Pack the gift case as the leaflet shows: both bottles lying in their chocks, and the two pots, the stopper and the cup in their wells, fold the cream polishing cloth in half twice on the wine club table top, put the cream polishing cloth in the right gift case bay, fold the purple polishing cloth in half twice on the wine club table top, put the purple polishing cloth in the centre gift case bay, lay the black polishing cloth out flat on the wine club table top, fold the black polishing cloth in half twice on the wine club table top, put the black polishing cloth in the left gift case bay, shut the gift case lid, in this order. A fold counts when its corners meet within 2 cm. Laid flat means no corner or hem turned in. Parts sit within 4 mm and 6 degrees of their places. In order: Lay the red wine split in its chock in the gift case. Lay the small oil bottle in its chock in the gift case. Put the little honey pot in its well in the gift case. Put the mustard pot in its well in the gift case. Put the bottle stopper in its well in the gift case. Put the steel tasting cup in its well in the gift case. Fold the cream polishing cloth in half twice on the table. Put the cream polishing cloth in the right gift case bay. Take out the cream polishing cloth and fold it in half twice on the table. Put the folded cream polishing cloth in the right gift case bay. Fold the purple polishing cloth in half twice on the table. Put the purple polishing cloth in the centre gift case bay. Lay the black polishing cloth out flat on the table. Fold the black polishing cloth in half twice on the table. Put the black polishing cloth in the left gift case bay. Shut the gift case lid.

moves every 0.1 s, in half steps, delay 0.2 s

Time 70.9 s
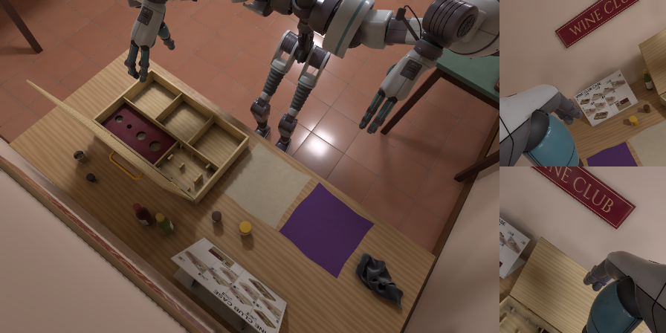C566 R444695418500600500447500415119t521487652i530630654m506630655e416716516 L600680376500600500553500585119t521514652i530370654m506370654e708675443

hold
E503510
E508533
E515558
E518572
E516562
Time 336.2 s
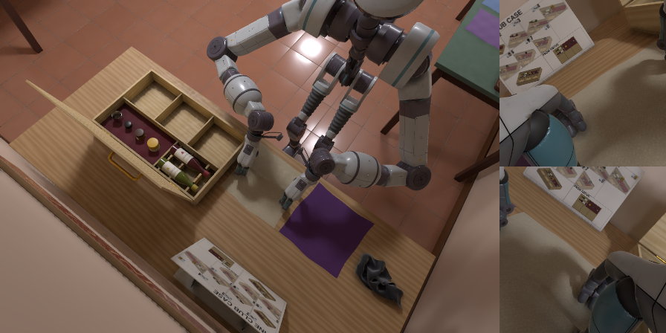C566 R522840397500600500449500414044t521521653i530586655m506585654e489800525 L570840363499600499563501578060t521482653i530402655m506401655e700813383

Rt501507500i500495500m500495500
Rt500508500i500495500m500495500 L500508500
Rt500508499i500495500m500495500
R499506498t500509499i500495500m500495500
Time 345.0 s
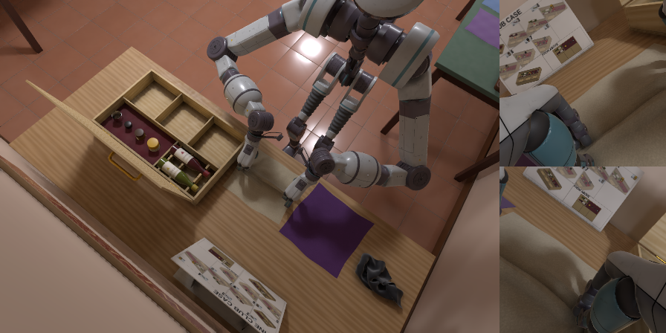C566 R522840397500600499449499414000t519553652i530560654m505554651e489801525 L570840363500600500563500578013t521463653i530432655m506428654e700813384

Lt500494500i500504499m500505500
Lt500493500i500503499m500505500
Lt500492500m500505500
Lt501495499m499500500
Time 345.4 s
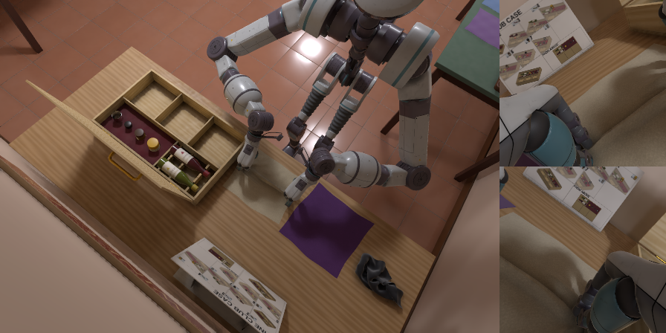C566 R522840397500600499449499414000t519553652i530560654m505554651e489801525 L570840363499600500563501578003t521459654i530438655m506434654e700813384

Lt501487496i500505498m500502498
Lt503473490i499514494m500507496
Lt505461483i498522489m501512494
Lt505459482i498523488m501512494
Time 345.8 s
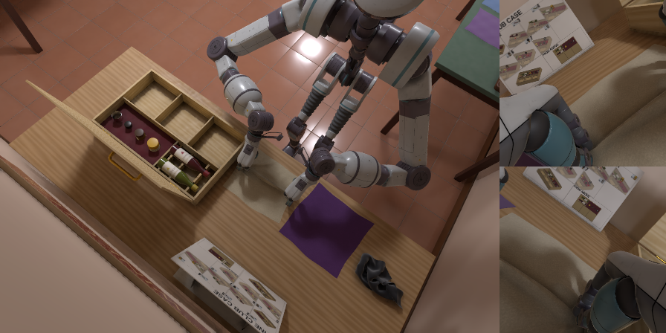C566 R522840397500600499449499414000t519553652i530560654m505554651e489801525 L570840363499600500563501578000t521458654i530440654m506436654e700813384

hold
Lt506462483
hold
Lm501509495
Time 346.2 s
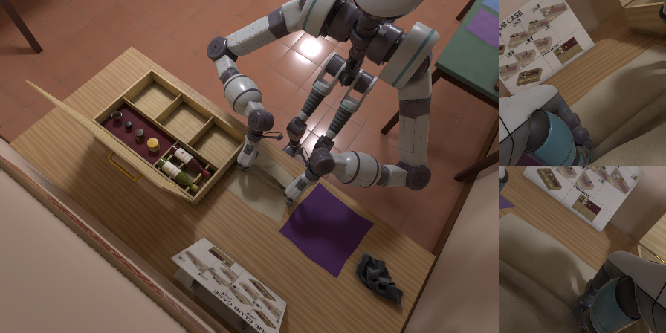C566 R522840397500600499449500414000t519553652i530560654m505554651e489801525 L570840363499600499563501578000t520453653i530439654m506441653e700813384

hold
hold
hold
hold
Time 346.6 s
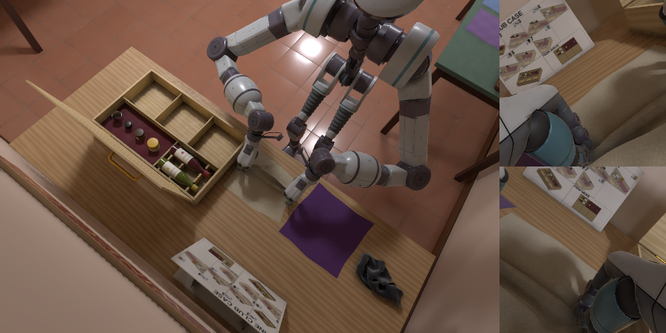C566 R522840397500600499449499414000t519553652i530560654m505554651e489801525 L570840363499600499563501578000t519452653i530439654m507440653e700813384

hold
hold
hold
hold
hold
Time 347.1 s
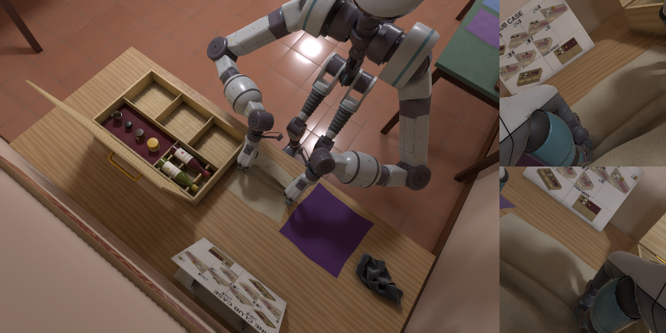C566 R522840397500600499449499414000t519553652i530560654m505554651e489801525 L570840363499600499563501578000t519451653i530440654m507439654e700813384

hold
hold
hold
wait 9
L502508499
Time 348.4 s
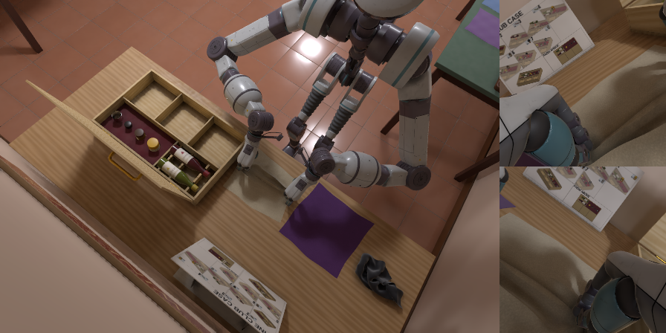C566 R522840397500600499449499414000t519553652i530560654m505554651e489801525 L570840363499600499563501578000t519451653i530440654m507439654e700813384

hold
hold
hold
L499504498
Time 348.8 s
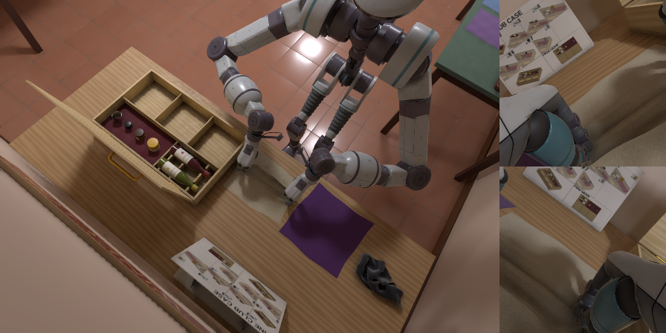C566 R522840397500600500449500414000t519553652i530560654m505554651e489801525 L570840363499600499563501578000t519450652i530443653m507438654e700813384

hold
L499506498
hold
hold
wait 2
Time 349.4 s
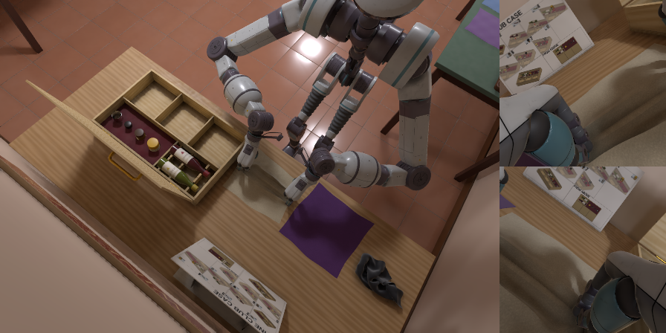C566 R522840397500600500449500414000t519553652i530560654m505554651e489801525 L570840363499600499563501578000t519450652i530443653m507437654e700813384

hold
hold
hold
hold
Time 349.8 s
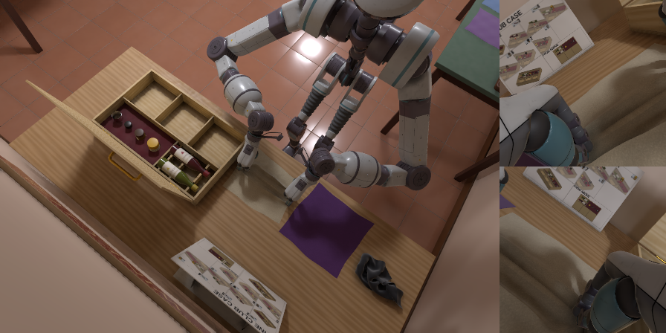C566 R522840397500600499449500414000t519553652i530560654m505554651e489801525 L570840363499600499563501578000t518450652i530443653m507437655e700813384

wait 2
R497500500 L499500498
R497494500 L499492498
R499486498 L499484498
R500478500 L502478499
R501476502 L503476500
R501476502 L501476502
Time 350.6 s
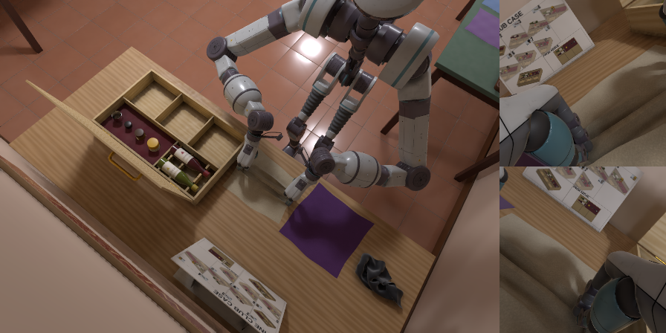C566 R522839397500600500448500414000t519553652i530560654m505554651e489800525 L570838363499600499563501578000t517449652i530443653m507437655e699813383

R500478500 L500476500
R499476498 L499476498
R499476498 L499476498
R502476499 L500478500
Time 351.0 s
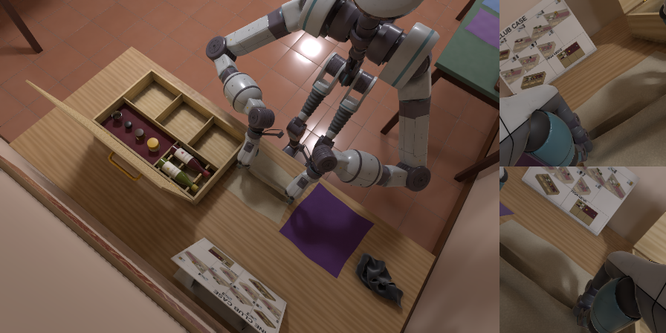C566 R522834397500600499449499414000t519553652i530560654m505554651e488799524 L570833363499600499563501578000t516448652i530443653m507438654e699812382

R503482500 L501482502
R503488500 L501490502
L500496500
hold
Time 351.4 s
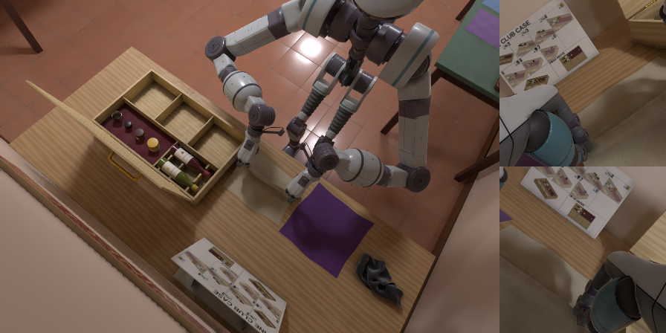C566 R522829397500600499448499414000t519553652i530560654m505554651e487798523 L570829363499600499563501578000t516448652i530443653m507438654e697811380

L500500500
R500500500
R500498500 L500498500
R500488500 L500490500
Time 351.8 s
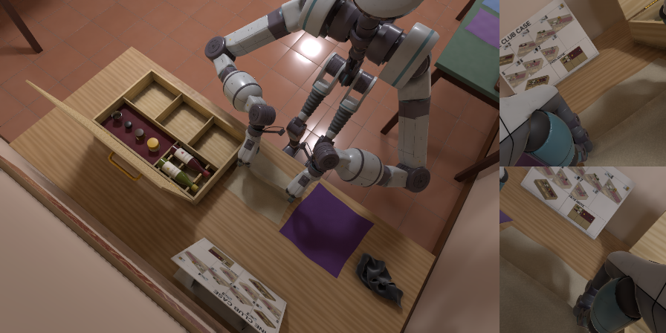C566 R522828397500600500449500414000t519553652i530560654m505554651e487798523 L570828363499600499563501578000t516448652i530443653m507438654e697811380

R498478501 L500478500
R500466503e488482494 L500466500
R499460506 L502460499
R500454503 L502456499
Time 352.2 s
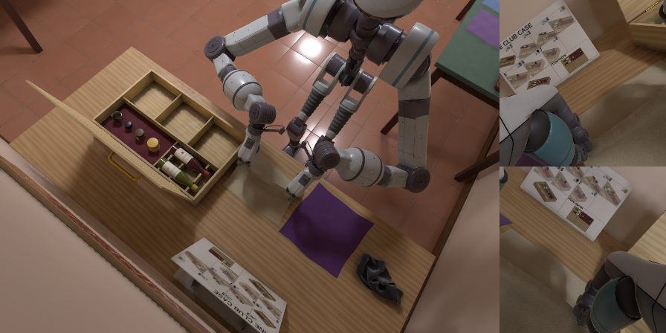C566 R522825397500600499449499414000t519553652i530560654m505554651e487797522 L570825363499600499563501578000t516448652i530443653m507438654e696810380

R501454504 L500458500e486484481
R501454502 L500456500
R500454503 L500456500
R501456502 L502456499
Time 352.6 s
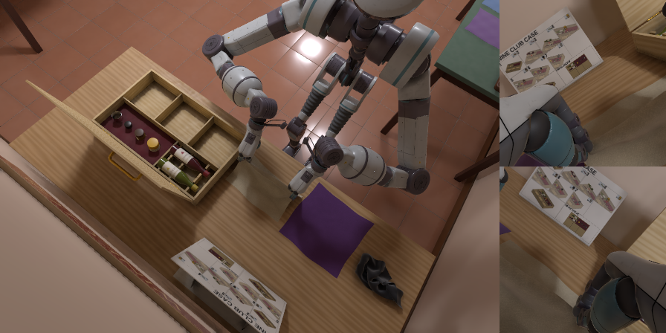C566 R522816398500600499449499414000t519553652i530560654m505554651e485794520 L570816363499600499563501578000t516448652i530443653m507438654e694808377

R501454502 L502456499
R502456503 L500454500
R500458503 L500454500
R500466503 L498464501
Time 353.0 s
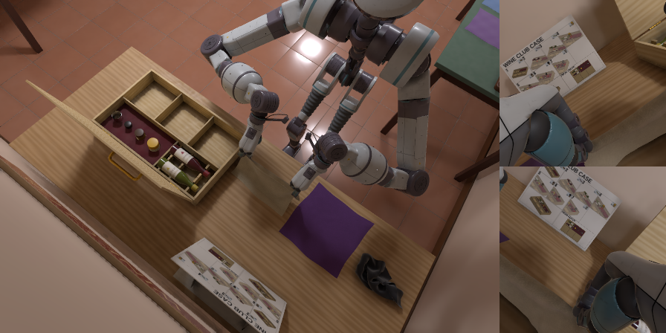C566 R522807398500600499449499414000t519553652i530560654m505554651e483791518 L571807363499600499563501578000t516448652i530443653m507438654e691805373

R498478501 L500476500
R501492502e495490496 L500488500
hold
R500498500
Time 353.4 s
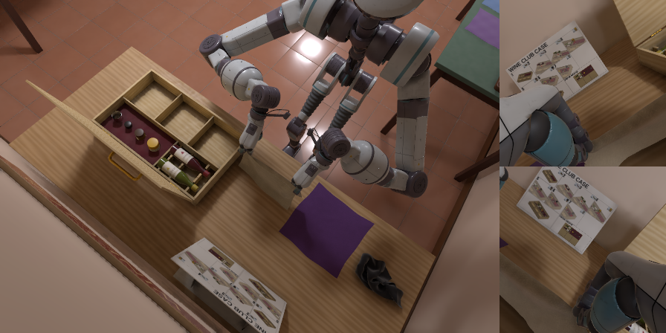C566 R522801399500600499448499414000t519553652i530560654m505554651e482788515 L571800362499600499563501578000t516448652i530443653m507438654e688803371

L500500500
hold
Rt503496501i500504500m501511503
hold
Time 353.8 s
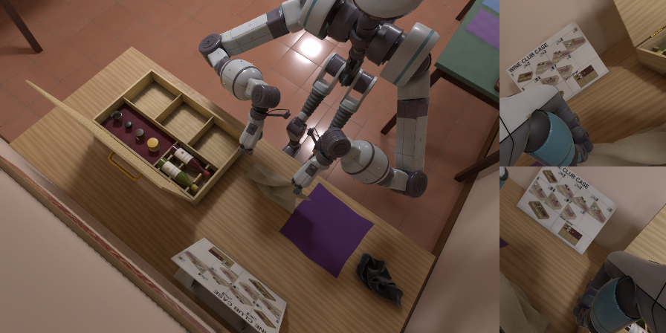C566 R522800399500600500449500414000t519553652i530560654m505554651e481787515 L571800363499600499563501578000t516448652i530443653m507438654e687803371

Rt503498501i500502500m501509503
Rt506535483i498477488m501492495
Rt506536483
hold
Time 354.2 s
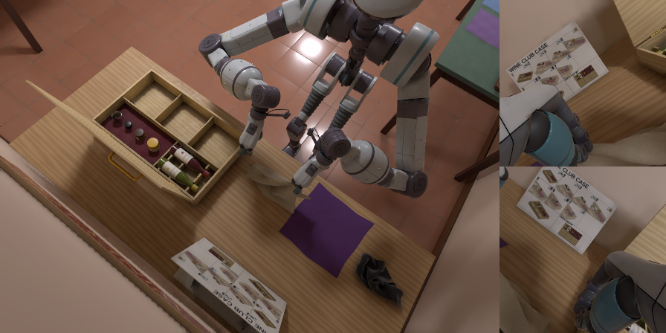C566 R522800399500600500449500414000t520550653i530564655m506564654e481787515 L571800363499600499563501578000t517448652i530443653m507438654e687803371

Ri497478489
hold
hold
hold
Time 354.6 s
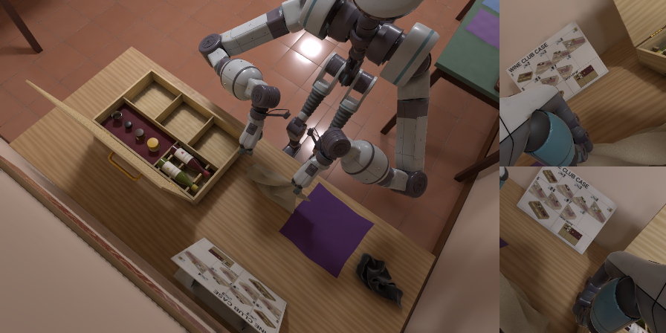C566 R522800399500600500449500414000t520554652i531562654m506562653e481787515 L571800363499600499563501578000t516448652i530443653m507438654e687803371

hold
hold
hold
R502498499498500497500t506529486i498480490m501492496 L497488500501500502500
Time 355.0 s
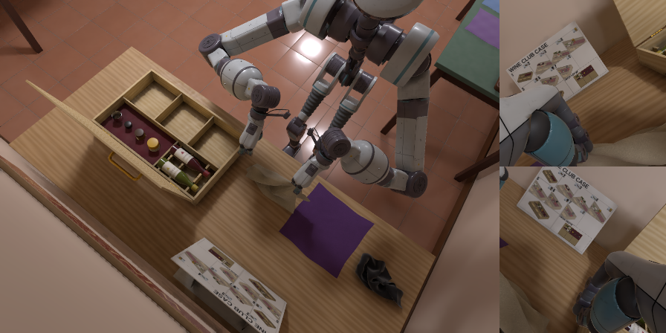C566 R522800399500600500449500414000t519554652i531563654m506562653e481787515 L571800363499600499563501578000t516448652i530443653m507438654e687803371

R502496499496500491500t504517493i498488494m501497498 L497476500502500503500
R500496497493500488500t503499500i499502499m500506501 L496462498505502506500
R500496497492500486500t502495502i500504501m500505502 L496456498508502507500
R502496499491500484500t502492501i500506500m500507501 L495452496508502507500e487482485
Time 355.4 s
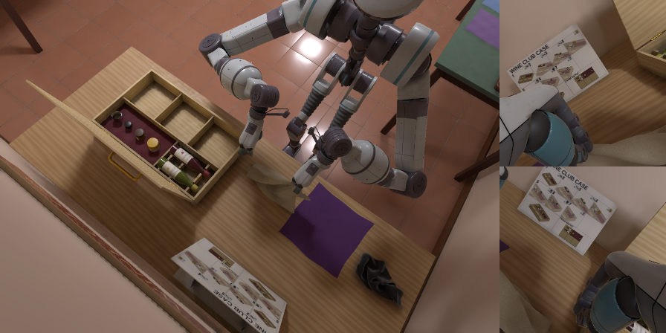C566 R522800398504600498449500414000t519554652i529564654m506563653e481788516 L570797362498600501563501578000t516448652i530443653m507438654e686802370

R500496500491500484500t502494501i500503500m500503501 L495452496508502507500
R500496500489502485500t501493500i500505500m500505500 L496450498508502507500t509469485
R502498499488502484500t500498500i500502500m500502500 L496450498508502507500
R502496499490500483500t500495500i500504500m500505500 L496452498505502506500e495470479
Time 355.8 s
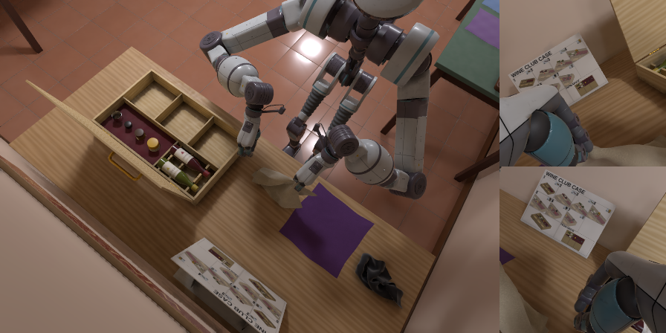C566 R523799398514599492448500414002t521547653i529569654m506569654e482789521 L569787362492600506564500577000t516448651i530443653m507438654e684799368

R499496498491500484500t500498500i500502500m500502500 L495452496505500506500e506454471
R500496497491500484500t500495500i500505500m500505500 L495450496508500507500e504456472
R502498499491500484500t500498500i500502500m500502500 L495450496509502508500e502462476
R500498497491500484500t500495500i500505500m500505500 L495450494508502507500e499470481
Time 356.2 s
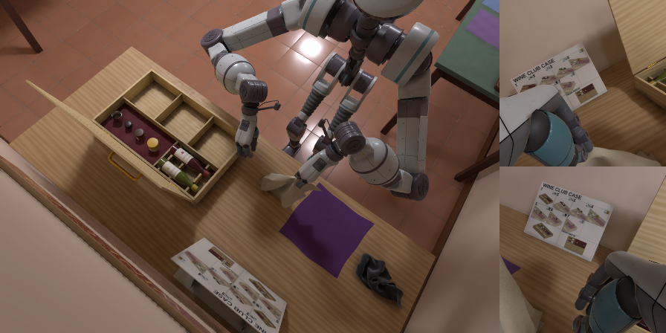C566 R524798397525596484448500415010t521543653i530573654m506573654e483791527 L568777362488599510564500576000t516448651i530443653m507438654e683794363

R500496497490500483500t500498500i500502500m500502500 L499450488506502508500
R500496497490502483500t500495500i500505500m500505500 L502450486506502508500
R503498500491502484500t500498500i500502500m500502500 L503454488509500508500
R502496499489500485500t500495500i500505500m500505500 L504452485509500508500e508470484
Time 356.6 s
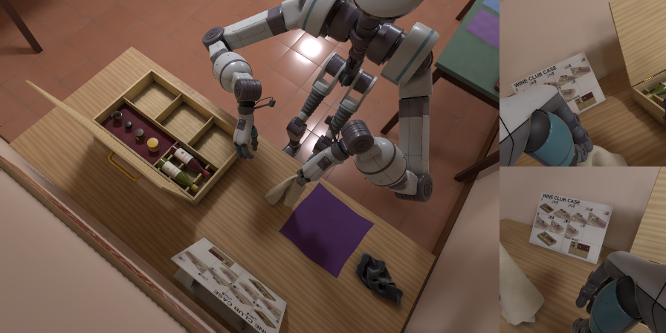C566 R524797396536591479448500414018t521539653i530577654m506578654e484792531 L567767361483597515566500575000t516448651i530443653m507438654e682787359

R502498499489500485500t500498500i500502500m500502500 L504452485506500508500e522456479
R500496497491500484500t500495500i500505500m500505500 L505450484506500508500e519460481
R503496498490500483500t500498500i500502500m500501500 L505450484507502510500
R500498497490500483500t501495500i500505500m500504500 L504452482509502508500
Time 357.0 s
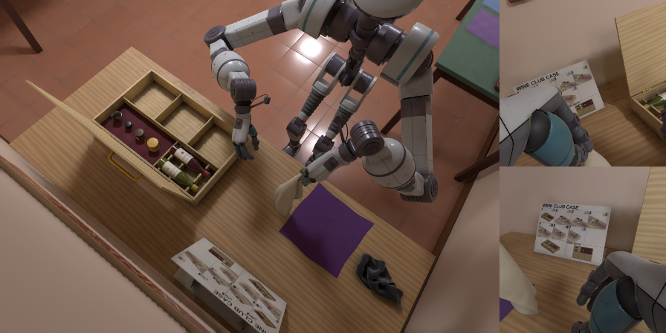C566 R525796396545585472448500415027t521535653i530582654m506582654e486795536 L568757358477595519566500575000t516448651i530443653m507438654e684781357

R502498499491502484500t501498500i500501500m500501500 L503452483508500507500
R499496498491502484500t500495500i500504500m500505500 L503452483508500507500
R500500497491500484500t500498500i500501500m500502500 L504456485506500508500
R500500497492500489500t500495500i500505500m500505500 L503466488505500506500
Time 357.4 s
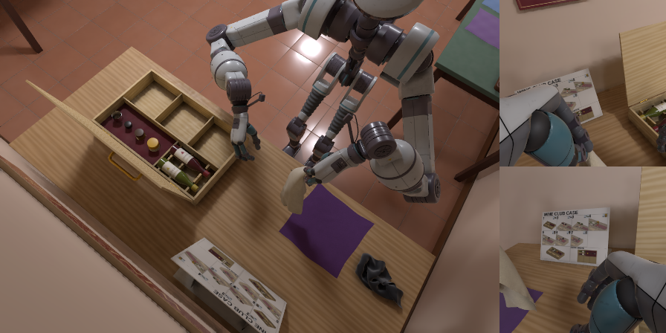C566 R526795395554577467447500415034t522531653i530585654m506585654e487797540 L568746355472593525566500575000t516448651i530443653m507438654e683777354

R503500498494500492500t500494500i500506500m500506500 L502476493504500505500
L500488497
L500494500
hold
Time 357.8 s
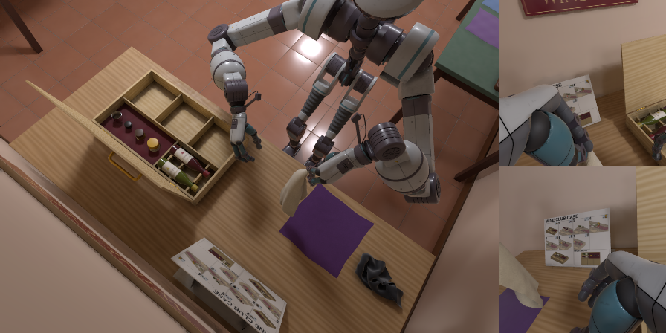C566 R526795394560571463447500415045t521525653i530591654m506591654e489799543 L569740353468591528566500575000t516448651i530443653m507438654e682775353

hold
hold
hold
hold
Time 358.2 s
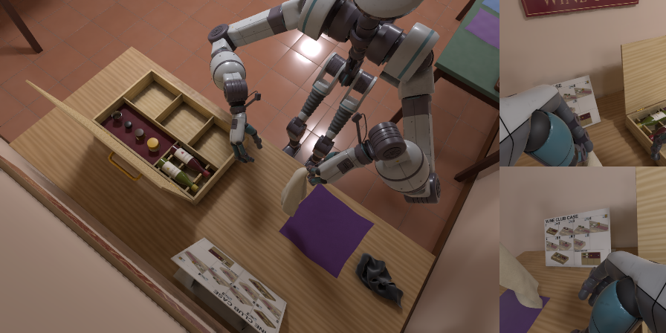C566 R526795394560571463447500415049t521523653i530593654m506593654e490799543 L569739353468591528566500575000t516448651i530443653m507438654e682774353

hold
hold
hold
hold
